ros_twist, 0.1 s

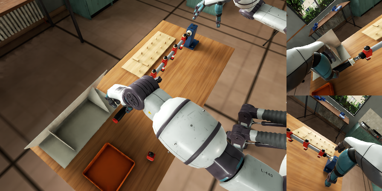R 690 -76 1063, 0 0 -100, 100 0 0, 119, tips 21 -14 152, 30 130 154, 6 130 155. L 769 617 991, 0 4 -100, -100 0 0, 41, tips 21 -27 153, 29 -89 154, 6 -88 155. Camera 502 851 1619, 30 -45 -84, -82 -57 1

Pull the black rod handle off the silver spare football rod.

right_twist: {linear: {x: 0.000, y: 0.000, z: 0.000}, angular: {x: 0.00, y: 0.00, z: 0.00}}
right_gripper: {position: 0.119}
right_thumb: {thumb_x: 0.000, thumb_y: 0.000, thumb_z: 0.000}
right_index: {index_x: 0.000, index_y: 0.000, index_z: 0.000}
right_middle: {middle_x: 0.000, middle_y: 0.000, middle_z: 0.000}
left_twist: {linear: {x: 0.012, y: 0.002, z: -0.116}, angular: {x: -0.06, y: 0.02, z: -0.01}}
left_gripper: {position: 0.041}
left_thumb: {thumb_x: 0.000, thumb_y: 0.000, thumb_z: 0.000}
left_index: {index_x: 0.000, index_y: 0.000, index_z: 0.000}
left_middle: {middle_x: 0.000, middle_y: 0.000, middle_z: 0.000}
